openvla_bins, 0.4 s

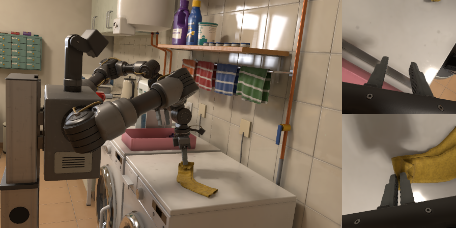R 62 209 1477, 9 98 19, 9 19 -98, 6. L -35 45 1680, 17 98 -10, -75 6 -66, 40. Base. Camera 1375, 8 -98 -18

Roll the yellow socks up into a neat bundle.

129 126 124 128 127 126 16 128 128 128 128 128 128 93 128 128 128
